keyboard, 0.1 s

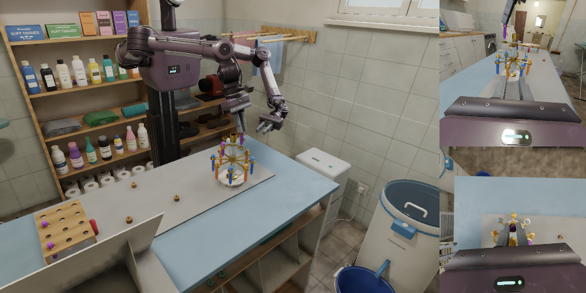R 87 429 894, 26 93 -25, -71 1 -70, 14. L 201 546 1118, -60 16 -79, -80 0 60, 25. Base. Camera 1521, 1 49 87, 100 -1 0

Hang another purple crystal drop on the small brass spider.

R> f1 x7
